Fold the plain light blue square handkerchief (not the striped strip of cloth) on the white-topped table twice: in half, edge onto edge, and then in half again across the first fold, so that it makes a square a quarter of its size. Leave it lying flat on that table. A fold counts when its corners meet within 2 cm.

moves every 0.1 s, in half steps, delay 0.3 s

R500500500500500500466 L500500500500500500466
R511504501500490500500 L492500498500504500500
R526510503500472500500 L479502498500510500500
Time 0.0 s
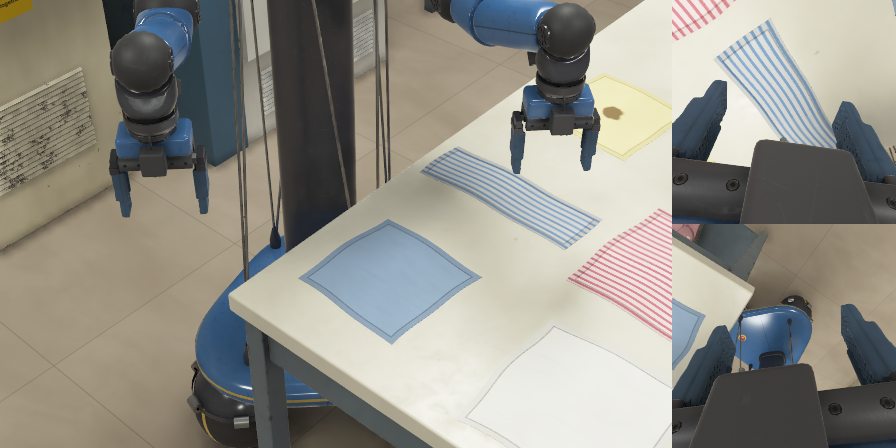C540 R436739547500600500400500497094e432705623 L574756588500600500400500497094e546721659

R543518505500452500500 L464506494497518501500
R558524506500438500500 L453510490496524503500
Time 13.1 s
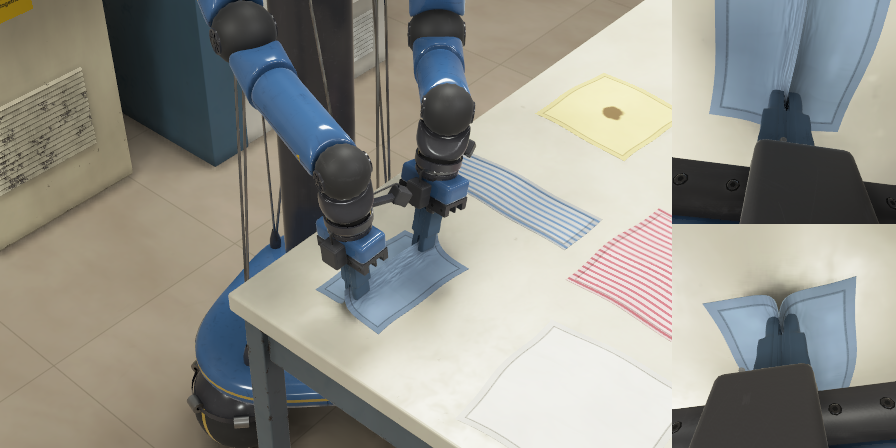C540 R501782551507600507431500573003e460712618 L526782575486598486431500572003e536741662

R513460484490500490500 L514460487490500490500
R503478495484500487500 L503478495485500485500
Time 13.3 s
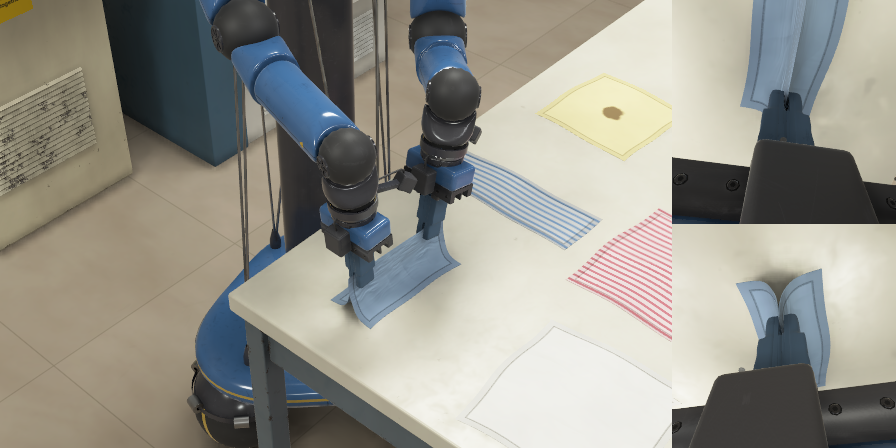C540 R503774549508600506431501573003e461711617 L528774573486598486431501573003e537740659

R485502515481500481500 L485502515481500481500
R470520529478500477500 L469518531477500479500
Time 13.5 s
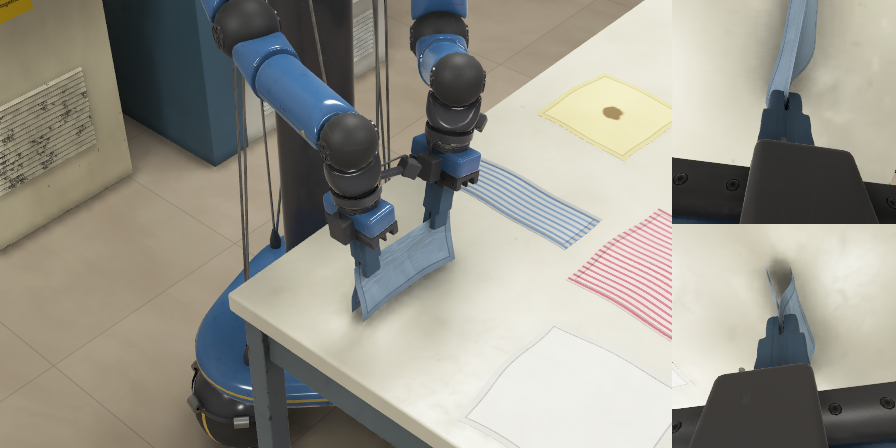C540 R505768547511599503431505572002e462710616 L530768571489598482431505572003e537739656

R463528539475500475500 L463526539475500475500
R463528539470500472500 L465530540471500470500
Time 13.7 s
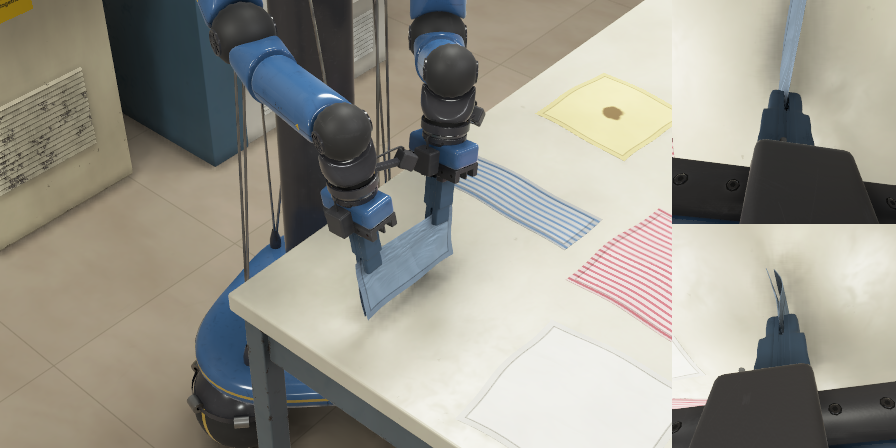C540 R505767547517599497432514572002e460713619 L530767571495597476432514572003e536740658

R465532540467500469500 L465532540467500469500
R466534538464500465500 L466532538463500467500
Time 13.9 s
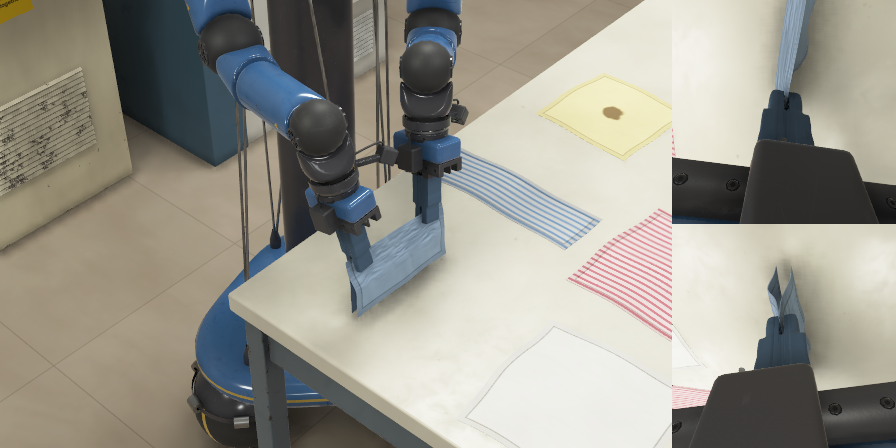C540 R501770550526596488434526570002e454723627 L526769575503595468434526570003e535741666

R468534535461500463500 L468534535461500463500
R469534533457500461500 L469534533459500462500
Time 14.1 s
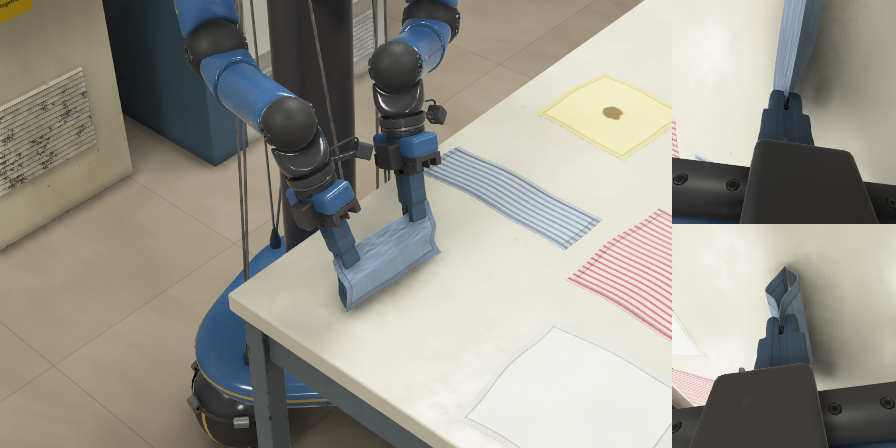C540 R497773555536590477437542566002e447731638 L522773579515589457438542566003e535743676

R473530529458500459500 L473530529459500462500
R479526523461500463500 L479526523463500464500
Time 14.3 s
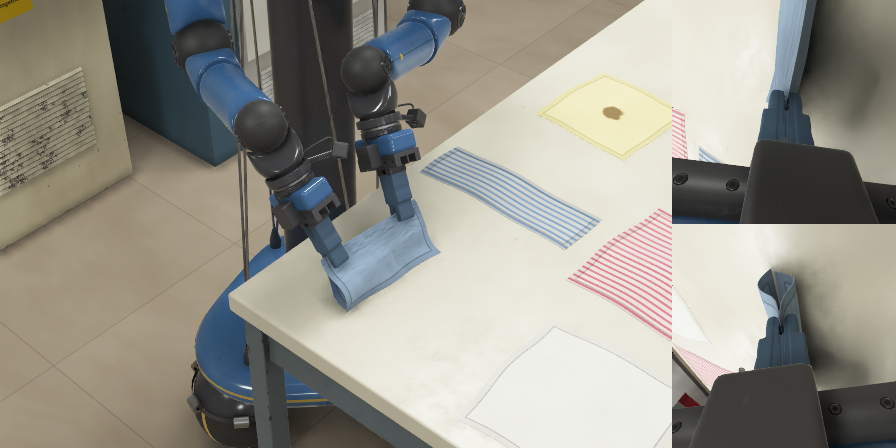C540 R493777559548581465444559559002e439738651 L518776584526579445444559558003e538743685

R484518512476502478500 L487516511476502478500
hold
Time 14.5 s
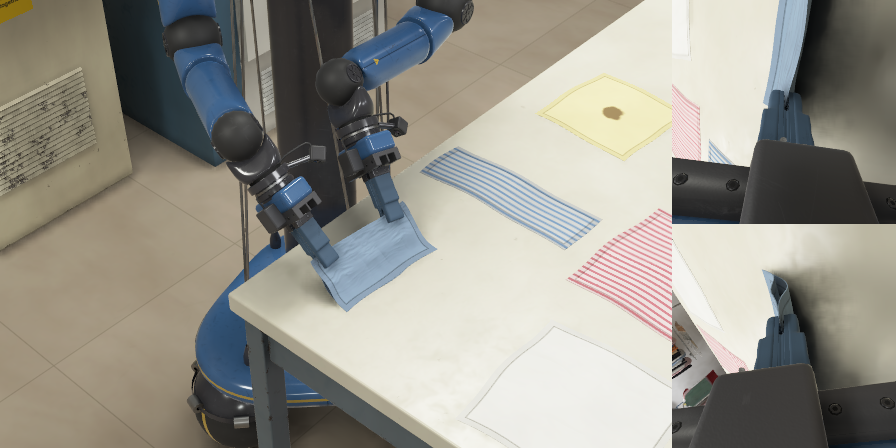C540 R490780563559566453454575548002e433742664 L515780587537565433454575548003e542742689

L503500499
hold
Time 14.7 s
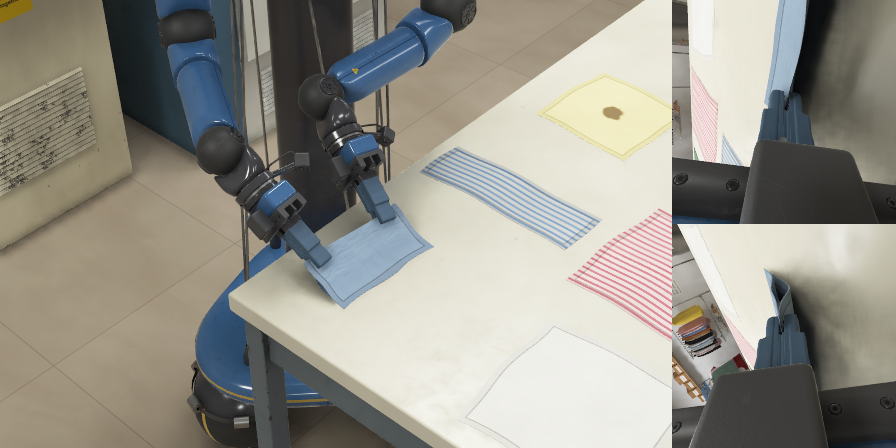C540 R487783565566551445464586537002e430743673 L512783590544550426465586538003e544742689

hold
hold
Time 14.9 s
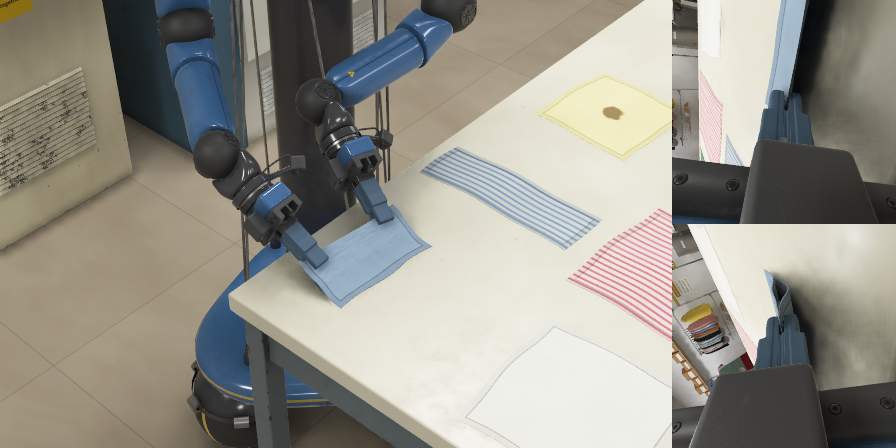C540 R487783565567549444466587536002e430743675 L512783589544549424466587536003e544742688

L500500500500498500521
L500500500
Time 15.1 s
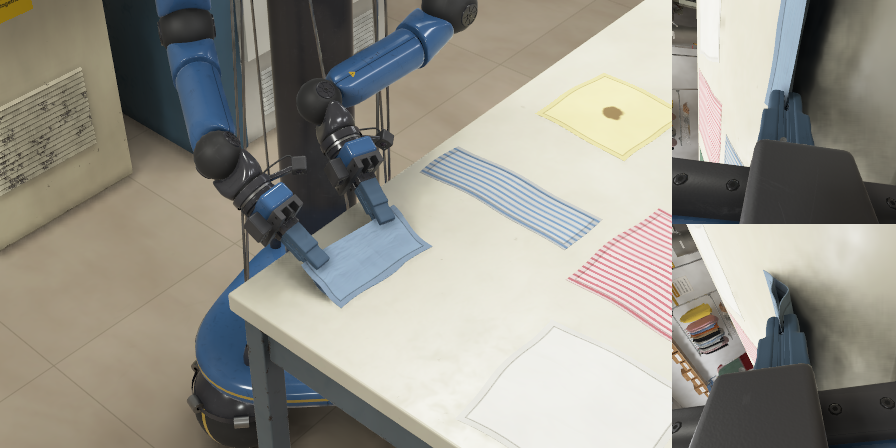C540 R487783565567550444466587536002e430743675 L513783589544549425466587536003e544742688

hold
hold
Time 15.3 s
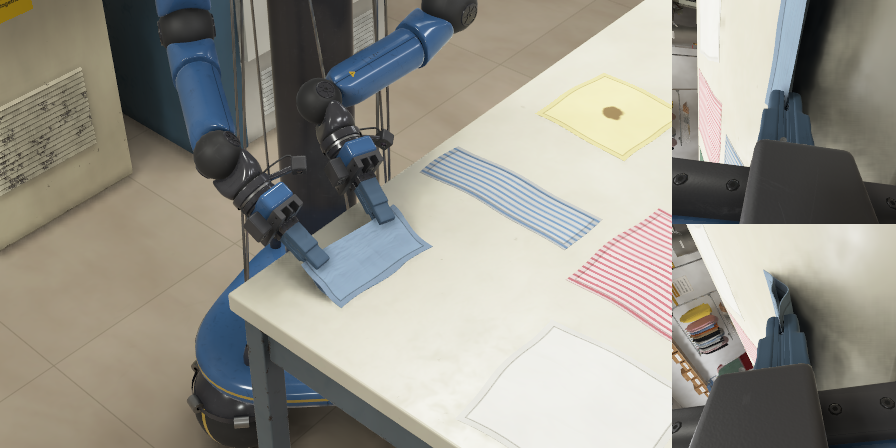C540 R487783565567550444466587536002e430743675 L513783589544549425466587536003e544742688

hold
hold
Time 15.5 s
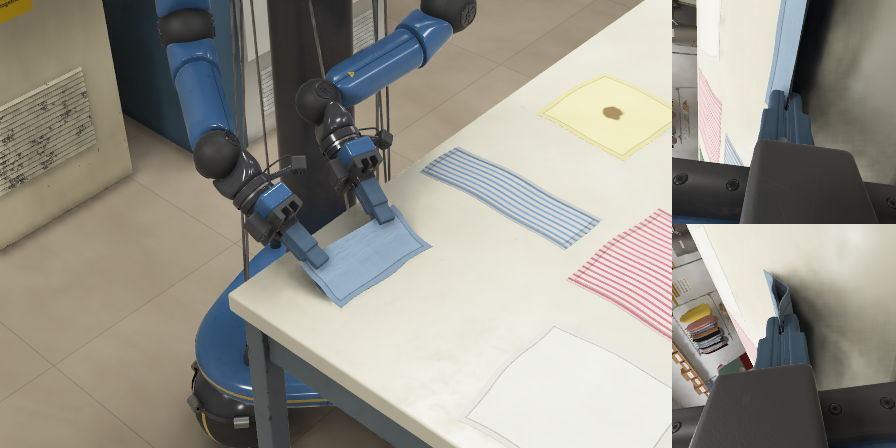C540 R487783565567550445466587536002e430743675 L513783589544549425465587536003e544742688

L495496504
L488494514503502504500
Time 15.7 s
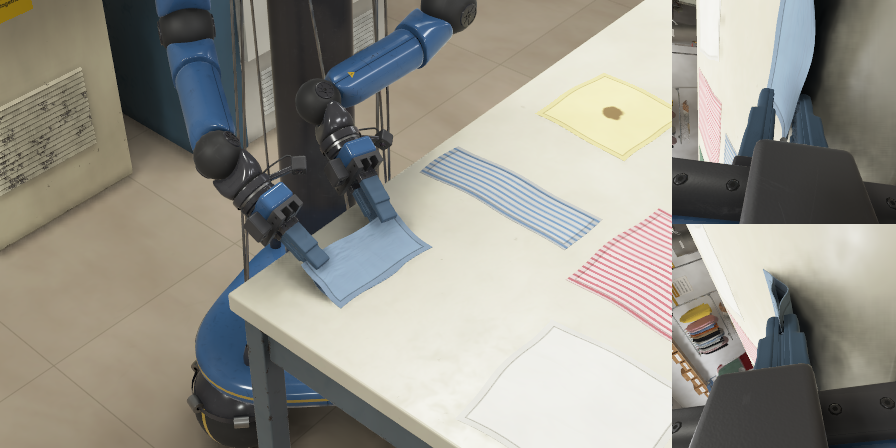C540 R487783565567550444466587536002e430743675 L513783589544549425465587536024e544742688

L480488521508502507500
L474482527514500512500
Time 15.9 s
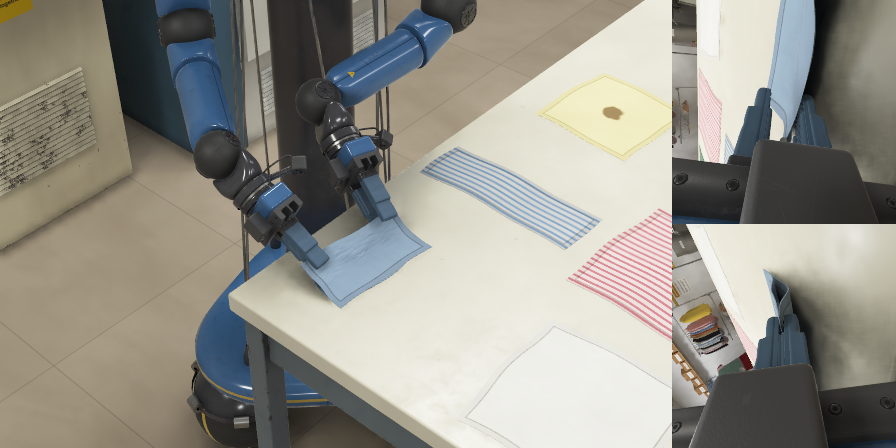C540 R487783565567550444466587536002e430743675 L512783590544549425465587536024e544742688

R500494500488494505500 L474470531518500517500
R502482501466482516500 L483456532521500520500
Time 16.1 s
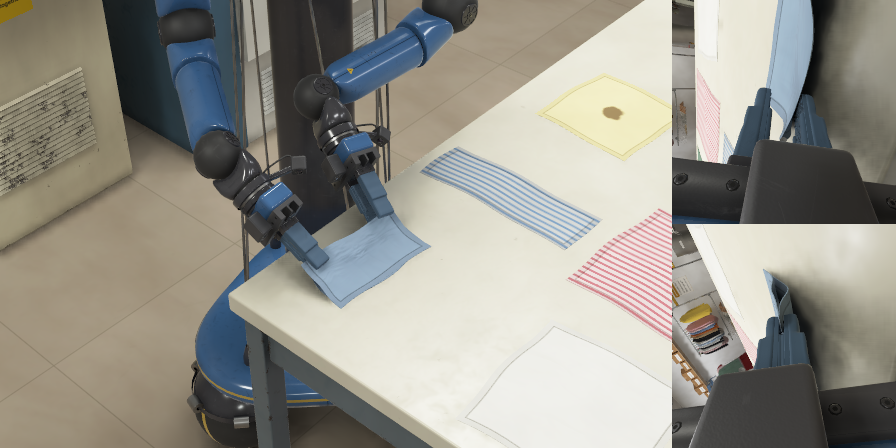C540 R487783565567550444466587536002e430743675 L511782591543551425464585538024e544742688

R505472503448472529500 L503450536521498520500
R512464507431466540500 L530454541518498517500
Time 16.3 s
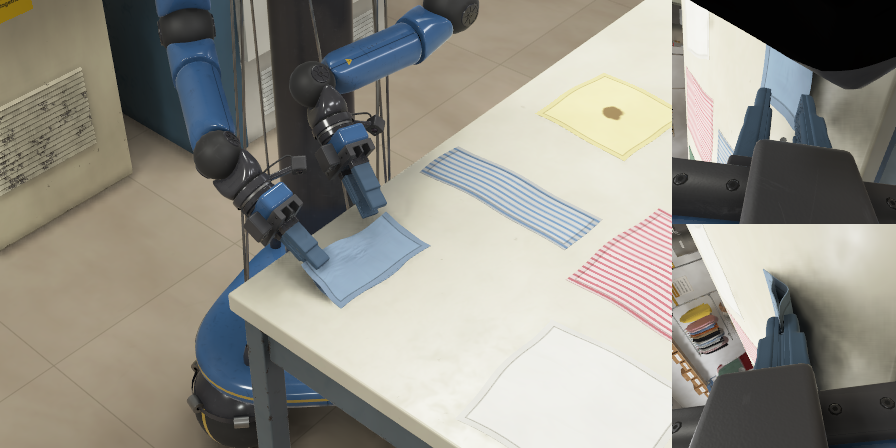C540 R487783565567550444465587535002e430743675 L508780595540558429460581543024e545742688

R520460509423464549500 L550462550514500512500
R528462511423466554500 L562470558512500511500
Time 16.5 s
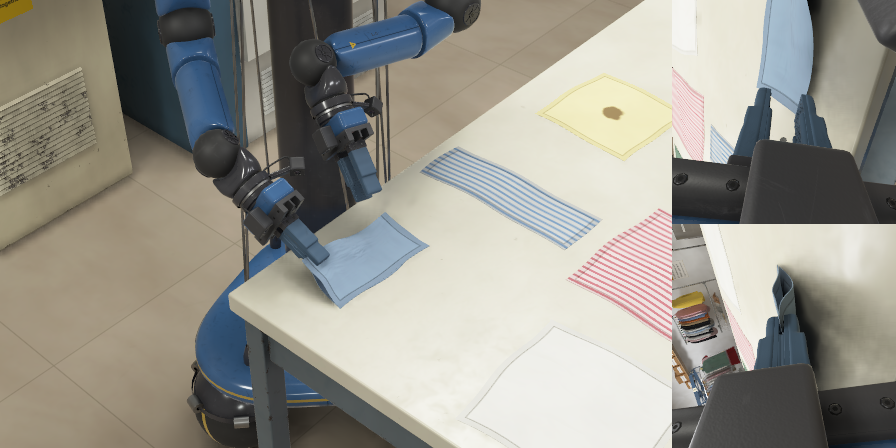C540 R488781565568546443455588518002e430743676 L506774598535566434453574549024e545742689

R533464511428470554500 L559478555509500509500
R537470515431472556500 L547488544506500506500
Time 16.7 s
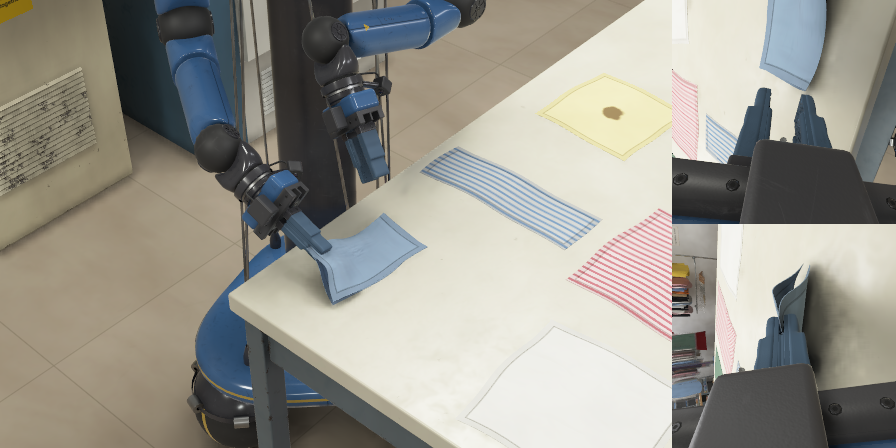C540 R489776566568541440441580487002e429743678 L510769603531573438449567554024e548742692

R540478519435474558500 L530494528
R539482521439478558500
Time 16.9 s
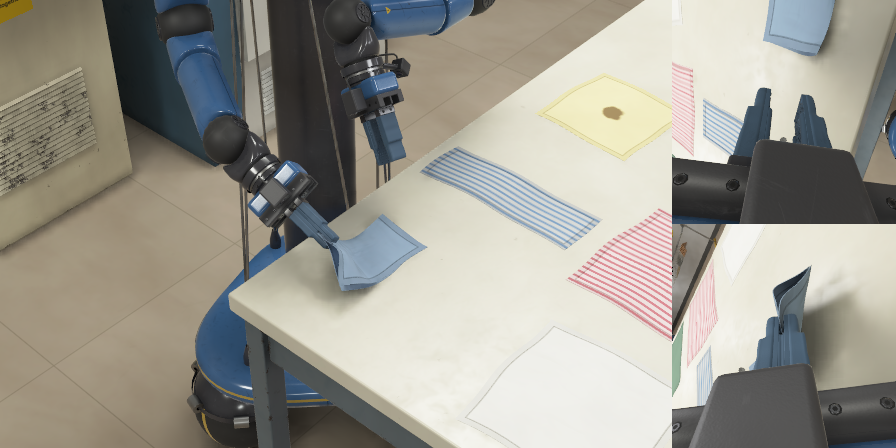C540 R492772567568537437430558459002e429743680 L517766610528576442446563557024e554740699

R540488524442478557500 L502500501
R539494528445478556500
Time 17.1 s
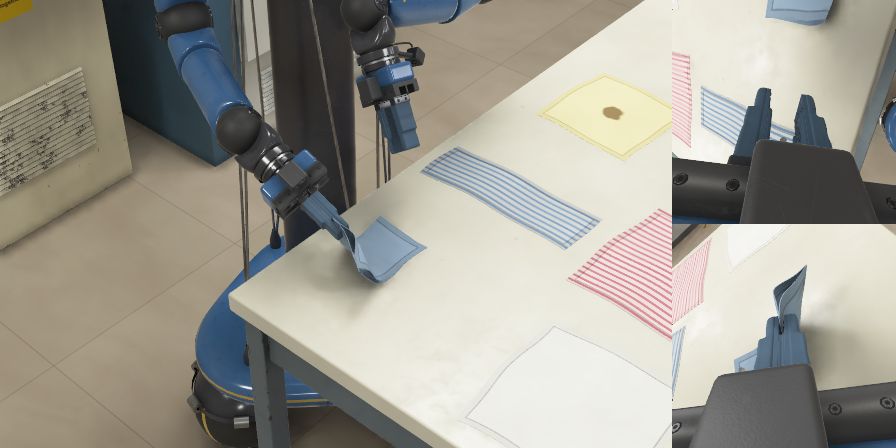C540 R497769569566536434425528440002e428743681 L522765614526578443445560558024e558737705

R537502533448480554500
R535508537451482553500
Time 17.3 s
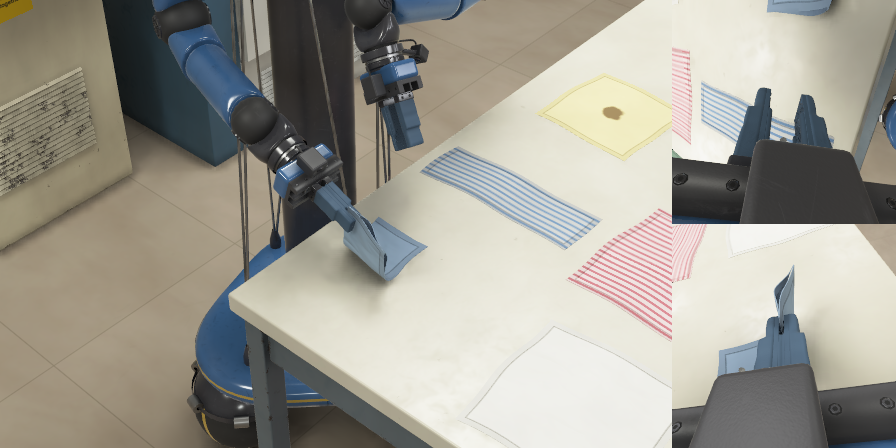C540 R501767571564535432428496431002e427743682 L523765615526578443445561558024e559736707

R529514539454482552500
R522520539458482552500
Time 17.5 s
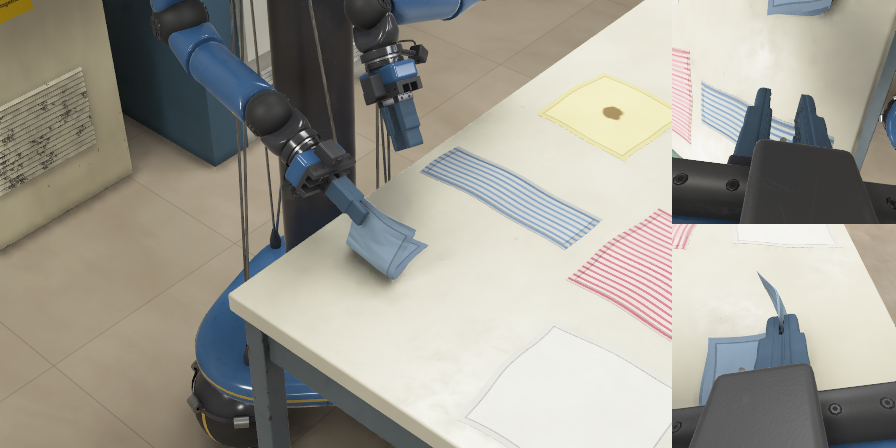C540 R505767575562534430438467429002e426743683 L523765615526578443445561558024e559736707

R516528538463480553500
R510534537466480554500
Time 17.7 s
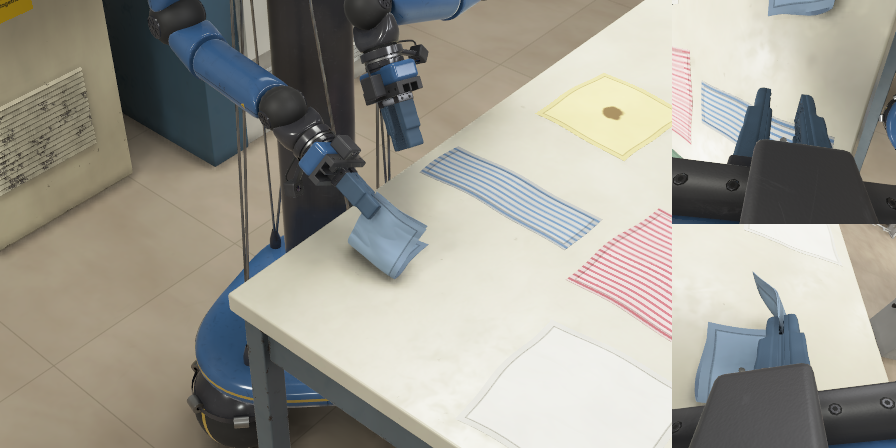C540 R509768579561533428452442434002e425743684 L523765615527578443445561558024e559736707

R504536534471478557500
R500538530476478557500
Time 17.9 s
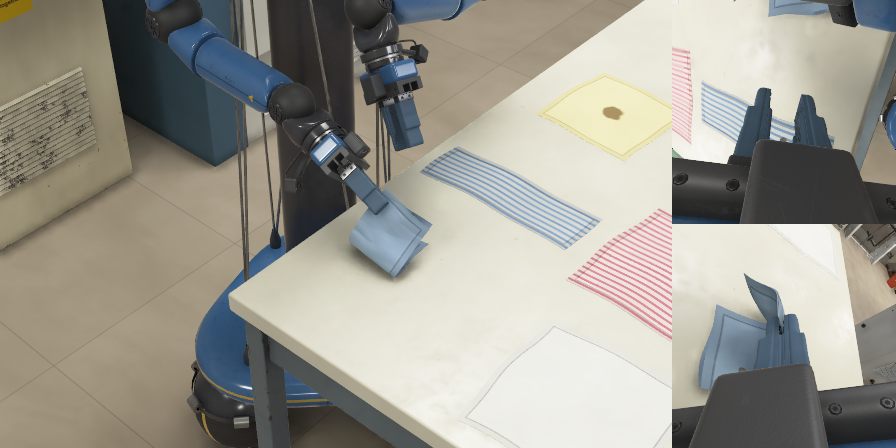C540 R512771583559534427470425441002e423742685 L523765615527578443445561558024e559736707

R499538522481478551500
R496532516488482543500
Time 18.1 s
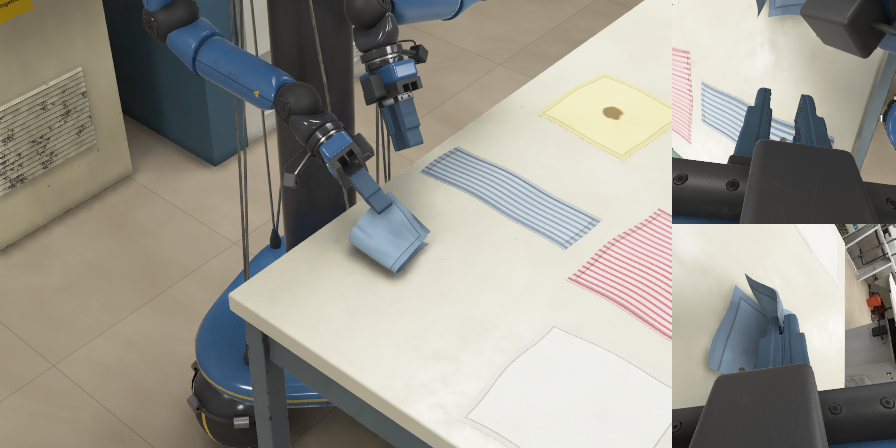C540 R512775587557537427492414450002e422742685 L523765615527578443445561558024e559736707

R495522509494488528500
R498510504498494512500
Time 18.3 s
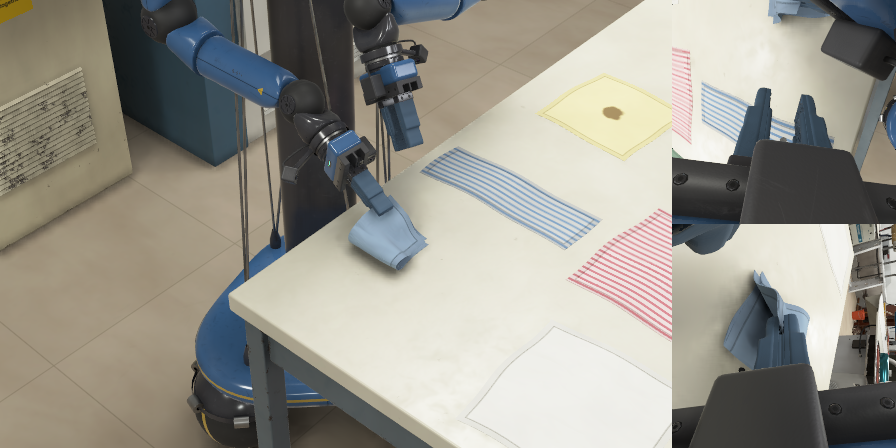C540 R512779590555543428515410458002e421742685 L523765615527578443445561558024e559736707

hold
hold
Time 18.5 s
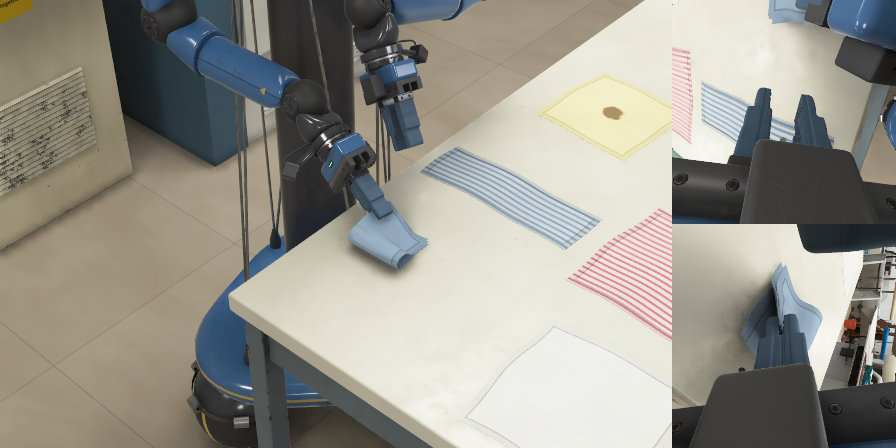C540 R512782592553548430531412463002e421742685 L523765615527578443445561558024e559736707

R500498500500500500522
hold
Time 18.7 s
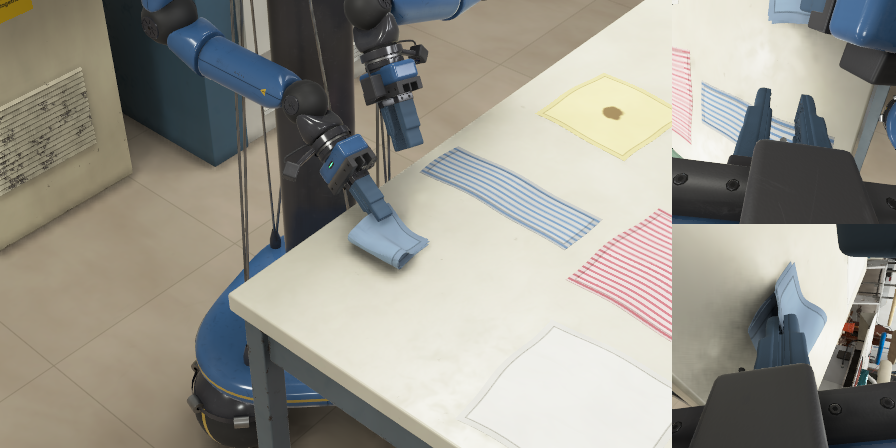C540 R512783592552549430534413464002e421742685 L523765615527578443445561558024e559736707

hold
hold
hold
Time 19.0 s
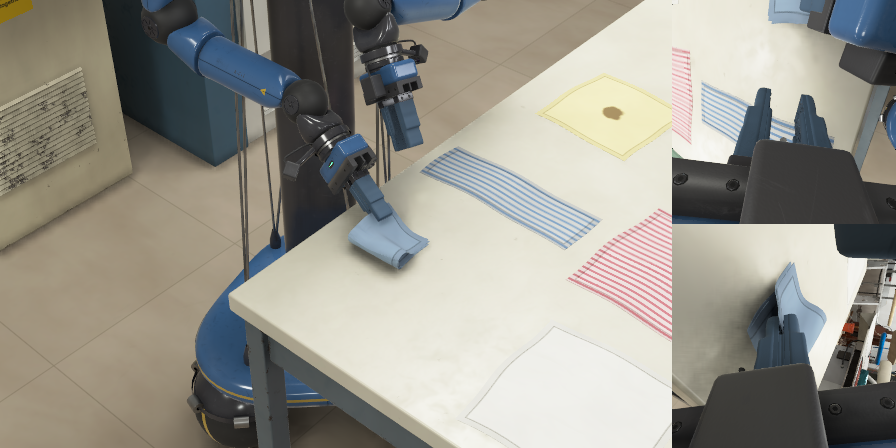C540 R512783592552549430534413464002e421742685 L523765615527578443445561558024e559736707

hold
R497500501
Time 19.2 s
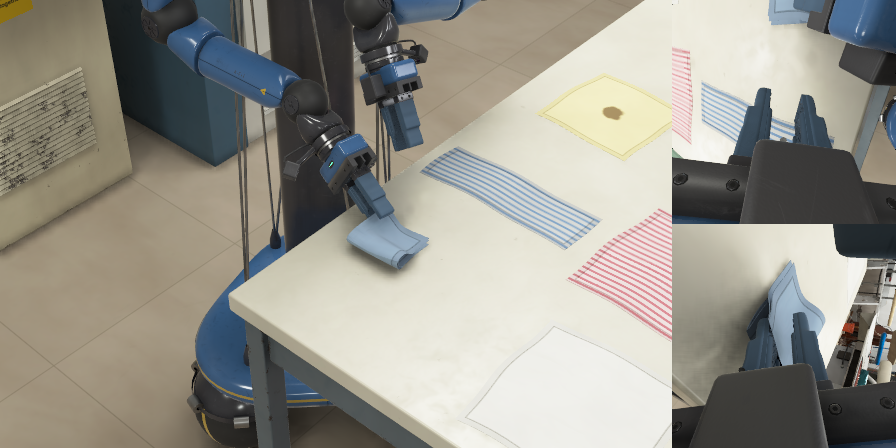C540 R512783592552549430534413464024e421742685 L523765615527578443445561558024e559736707

R492496507504500502500
R484490517506500506500
R478484524510500510500
